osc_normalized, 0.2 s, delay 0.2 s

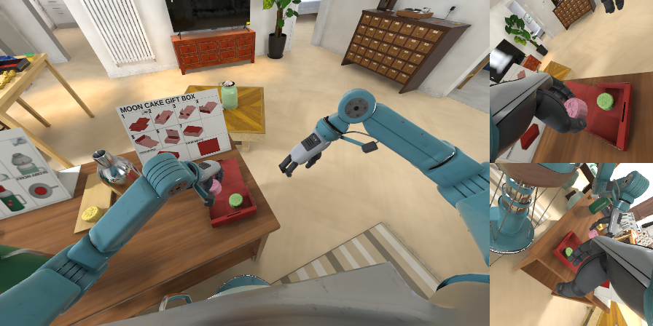R 410 -231 981, 14 -12 -98, -16 98 -14, 52, tips 16 14 124, 21 80 125, 4 81 125. L 424 38 929, 0 0 -100, -87 50 0, 45, tips 16 -16 124, 21 -75 125, 4 -77 125. Base. Camera 134 -13 1386, 63 -11 -77, -17 -99 0

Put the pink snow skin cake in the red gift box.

[0.000, 0.000, 0.000, 0.000, 0.000, 0.000, -0.09, 0.000, 0.000, 0.000, 0.000, 0.000, 0.000, 0.000, 0.000, 0.000, -0.001, -0.002, -0.002, 0.000, 0.000, 0.000, 0.37, 0.000, 0.000, 0.000, 0.000, 0.000, 0.000, 0.000, 0.000, 0.000, 0.000, 0.000, 0.000]
